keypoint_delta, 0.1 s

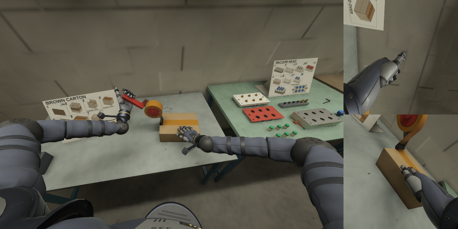R 92 655 371, -5 99 11, -43 -12 90, 30, tips 56 104 74, 27 142 98, 4 155 101, -17 145 97, -40 123 85. L -230 363 545, 46 -69 56, 51 -32 -80, 0, tips 67 -94 80, 22 -51 78, 5 -43 72, -11 -40 70, -29 -44 73. Base. Head 9 47. Camera 1512, 0 73 68, 100 0 0

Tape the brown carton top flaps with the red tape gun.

R498511505500496498513505471t501500500i500498502m502486514r500500500l500500500 L484509503496498501497498501t497499500i500501498m500499495r500499496l500500499 B500500500
